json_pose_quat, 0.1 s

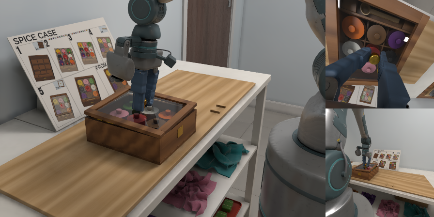R 440 256 913, 2 13 -99, -22 97 13, 23. Base. Camera -175 806 1270, 63 -66 -41, -72 -69 0
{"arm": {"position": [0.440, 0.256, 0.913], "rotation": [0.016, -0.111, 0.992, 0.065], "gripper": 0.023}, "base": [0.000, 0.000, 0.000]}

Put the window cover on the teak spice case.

{"arm": {"position": [0.441, 0.256, 0.908], "rotation": [0.001, -0.110, 0.991, 0.078], "gripper": 0.009}}
